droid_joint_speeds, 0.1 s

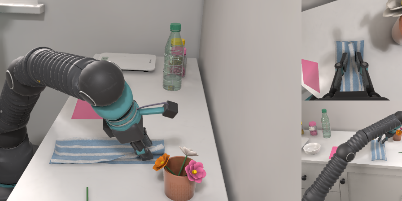R joints 49 38 42 33 106 -44, 566 -394 26, 32 44 -84, 12 -90 -42, 22. Torso joints 150. Camera 595 -1049 460, -3 90 -43, 100 5 3

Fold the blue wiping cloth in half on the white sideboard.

[0.00, 0.06, -0.15, 0.01, 0.08, 0.05, 0.77, 0.000]
